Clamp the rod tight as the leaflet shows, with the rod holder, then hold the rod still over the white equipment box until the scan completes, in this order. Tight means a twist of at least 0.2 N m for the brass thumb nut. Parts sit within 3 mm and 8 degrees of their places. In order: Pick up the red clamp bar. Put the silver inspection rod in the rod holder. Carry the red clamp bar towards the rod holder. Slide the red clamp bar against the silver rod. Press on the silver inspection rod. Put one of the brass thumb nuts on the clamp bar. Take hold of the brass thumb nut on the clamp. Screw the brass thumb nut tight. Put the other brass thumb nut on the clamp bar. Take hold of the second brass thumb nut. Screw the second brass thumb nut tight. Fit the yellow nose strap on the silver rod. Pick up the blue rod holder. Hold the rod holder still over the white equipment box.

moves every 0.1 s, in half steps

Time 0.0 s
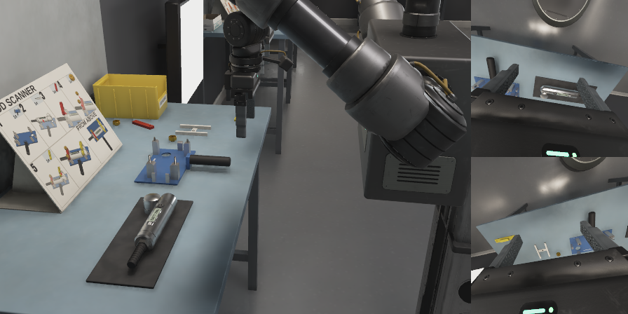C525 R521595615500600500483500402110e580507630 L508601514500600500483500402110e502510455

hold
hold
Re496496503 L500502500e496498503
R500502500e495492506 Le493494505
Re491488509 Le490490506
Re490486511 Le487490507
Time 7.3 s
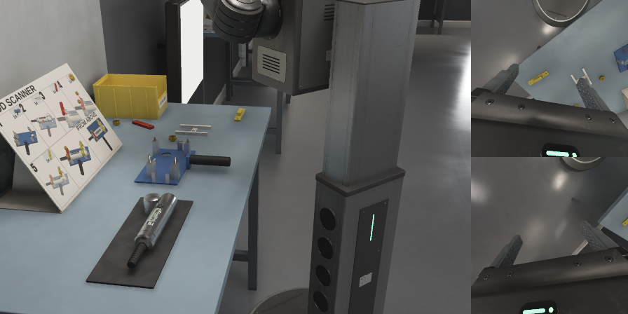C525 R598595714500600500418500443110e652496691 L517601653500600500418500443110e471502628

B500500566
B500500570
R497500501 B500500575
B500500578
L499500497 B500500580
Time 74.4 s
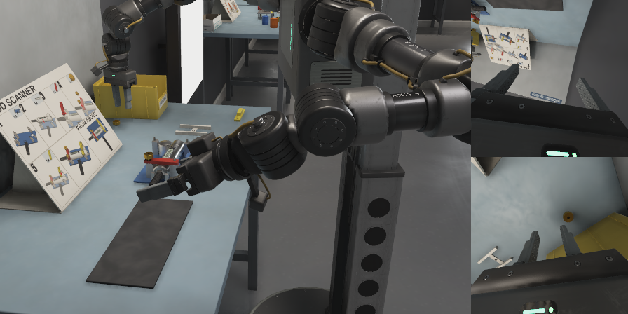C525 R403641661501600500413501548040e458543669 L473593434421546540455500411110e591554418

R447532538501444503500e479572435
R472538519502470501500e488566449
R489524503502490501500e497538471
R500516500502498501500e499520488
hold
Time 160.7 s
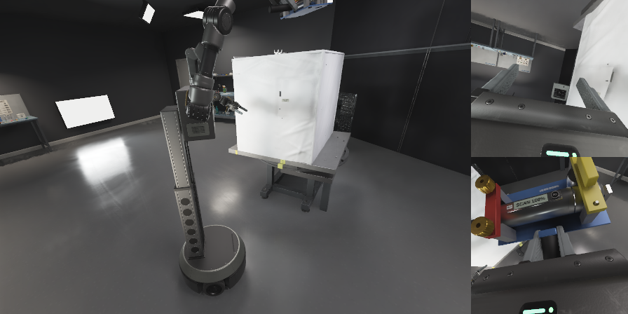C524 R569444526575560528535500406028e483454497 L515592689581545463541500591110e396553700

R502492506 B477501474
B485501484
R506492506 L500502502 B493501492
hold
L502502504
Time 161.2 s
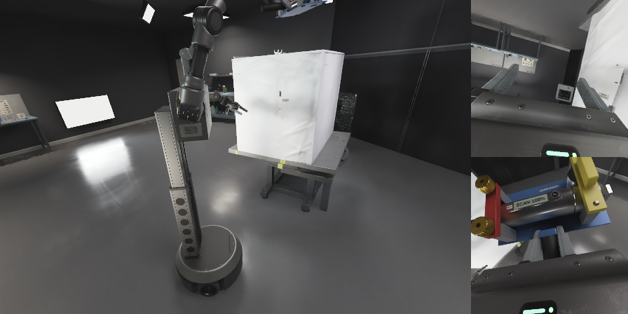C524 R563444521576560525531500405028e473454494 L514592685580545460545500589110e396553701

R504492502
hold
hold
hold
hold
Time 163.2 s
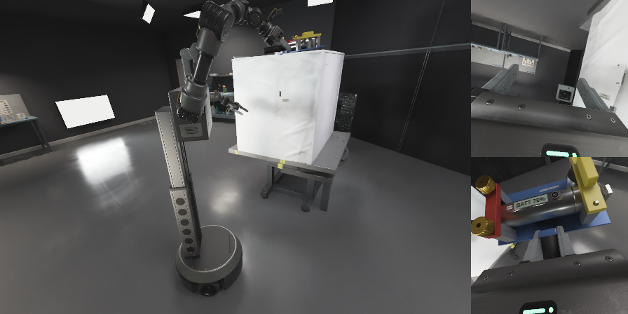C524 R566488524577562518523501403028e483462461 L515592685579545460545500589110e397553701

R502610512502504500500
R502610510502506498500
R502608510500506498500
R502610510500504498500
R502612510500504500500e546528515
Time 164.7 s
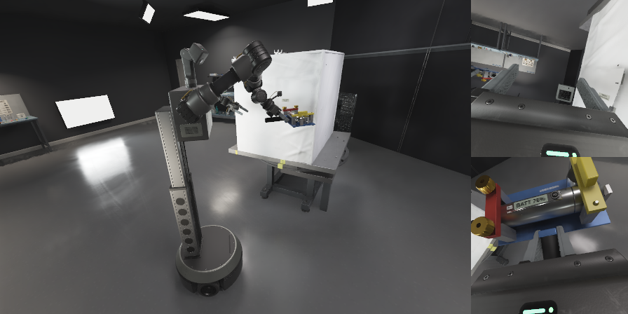C524 R570578532575566506507501400028e521493479 L515592685579545460545500589110e397553701

R502612508502506498500e544576553
R500610506500506498500e541580551
R502610504500506498500e535584547
R502612504500506498500e533594541
R504612508500506498500e531606533
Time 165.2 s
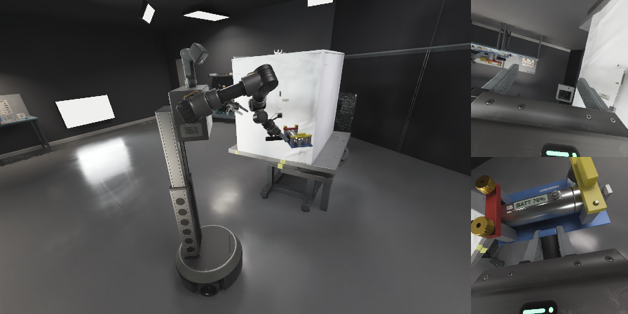C524 R571608534573568502502501400028e532515490 L515592685579545460545500589110e397553701

R506608510500506498500e523604533
R504612512500506496500e515604536
R504610512500506496500
R504602512500506496500e506612510 Le500498502
R506596506500506496500e502612496
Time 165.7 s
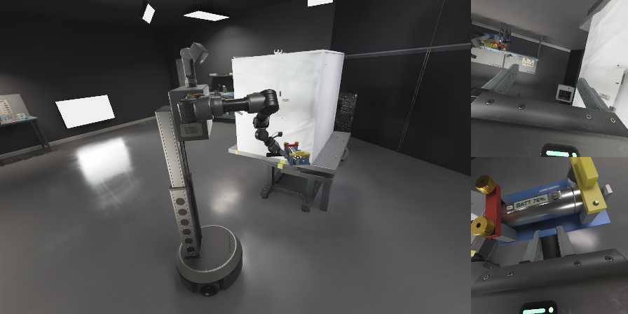C524 R573637538572569498497501400028e536542497 L515592685579545460545500589110e397553701

R504584502500506496500e498598494
R502570502e492584494
R500552504500504496500e492564498
R502540504e492544504
R502522506502502496500e494526508
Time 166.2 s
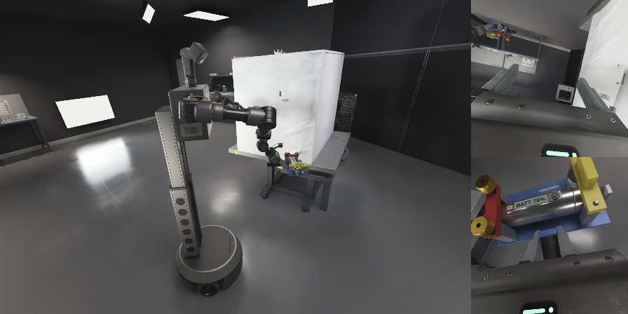C524 R574655538572570496493501400028e534561496 L515592685579545460545500589110e397553701

R498510502e496514506
R498500500e498506504
Re498502504
hold
hold
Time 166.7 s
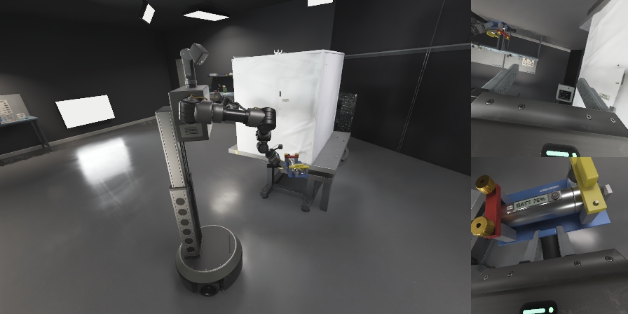C524 R574656539572570496493501400028e534563496 L515592685579545460545500589110e397554701

R498490500498500496500
R498492500
hold
R498492500500500494500
hold
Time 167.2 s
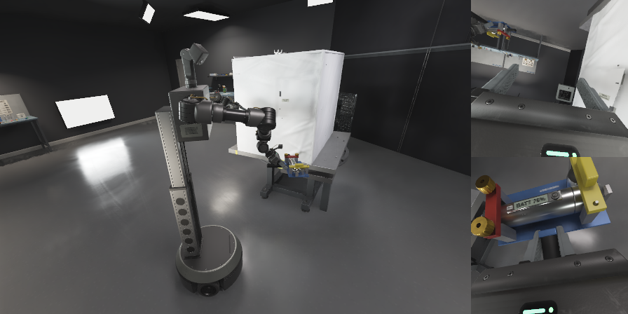C524 R574656539572570495493500400028e534563497 L515592685579545460545500589110e397554701

hold
R498494500 B501500499
B504500494
B509500487
B515500479
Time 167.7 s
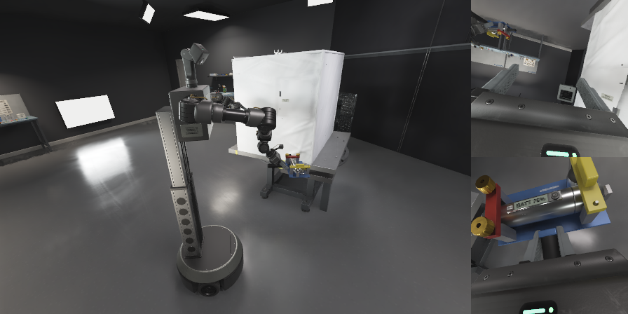C524 R576655536572569493491500400028e535563495 L520592683579545458547500588110e401554701

R502496496 B520499473
L506500496 B525499466
B529499460
R500494498 B534498454
L498498498 B538498448
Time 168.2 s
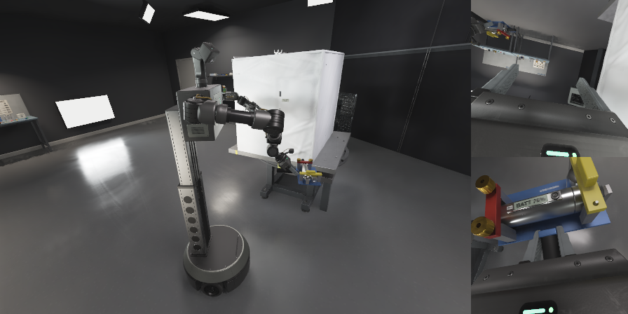C524 R588656513570569483477500403028e541563481 L554592667572545447559500580110e435554703

R500494496 B542498444
L502500496 B546497440
B550497433
B553496431
L500498496 B555496428
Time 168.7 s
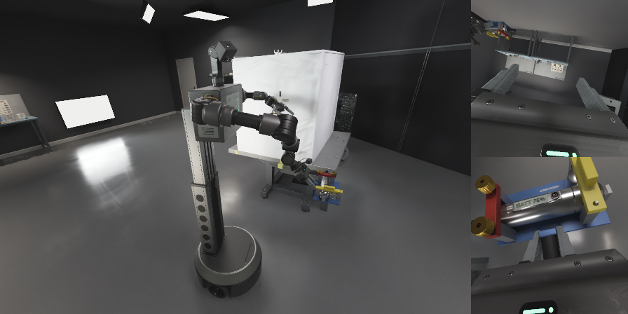C524 R601656472564570467454500411028e547563453 L605592630557545431577500564110e496554694

R496492496500502494500 B558496424
B560495423
B562495419
B564495417
B564495418
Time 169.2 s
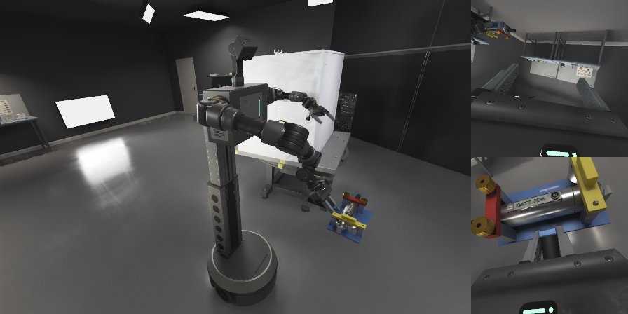C524 R603656418551570449429500429028e545563416 L654593568534545418593500538110e568553662

B564494416
B566494414
B565494416
L494496498 B565494418
B563495419
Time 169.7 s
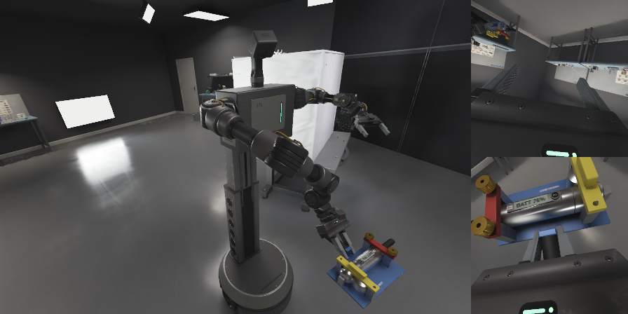C524 R587656363532570436410500456028e531563380 L683593488506546411600500506110e631553605

B561495422
B560495421
B557495425
L494496504 B555495429
B553496433
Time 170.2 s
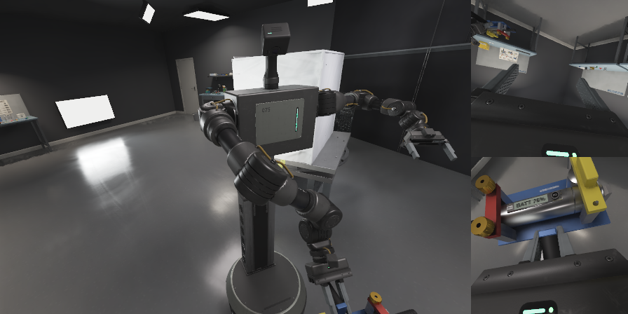C524 R558656321512570429401501483028e510563352 L686592413480546413597500478110e670553539

B550496438
L498498508 B546496441
R500492504 B541497448
B538497454
L498496510 B534498460
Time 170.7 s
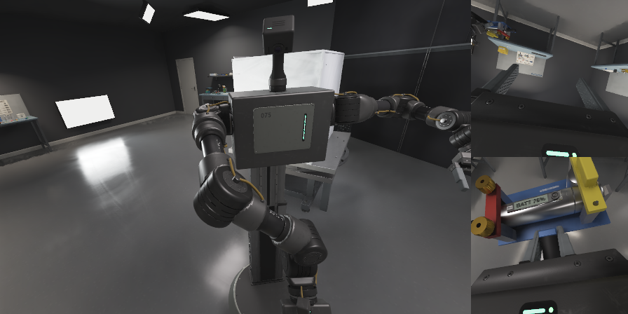C524 R529656296497570428400501505028e488563336 L674592358462546420590500457110e686553482

B529498466
B524498473
R502490504 L502498508 B519499479
B514499486
R504490506494498500500 L504496510 B509499491
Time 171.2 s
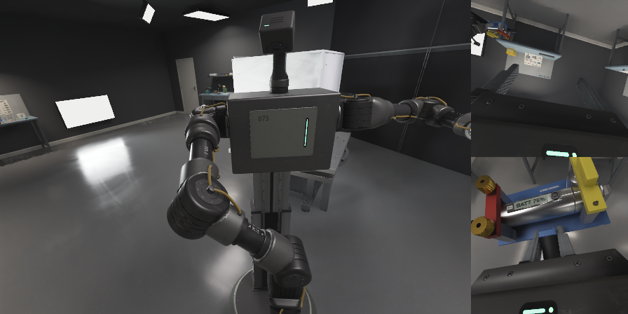C524 R515656286491570429401501514028e477563330 L665592335455546424586500449110e689553454

B505499495
R502490506 L502498508
B504499498
R500492502496500502500 B509499496
B514499497
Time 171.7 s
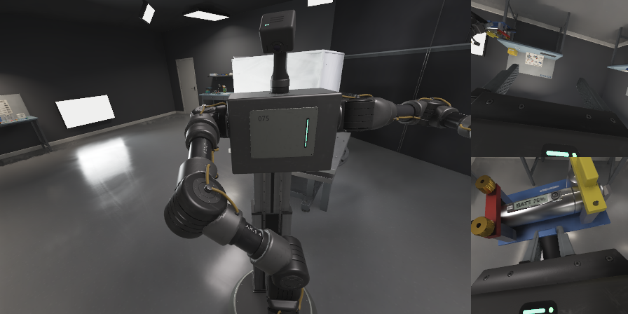C524 R513655284489569429401500515028e475563327 L664592331453545424585500448110e689553448

B518499500
B522499501
B526499503
B530500503
B534500505
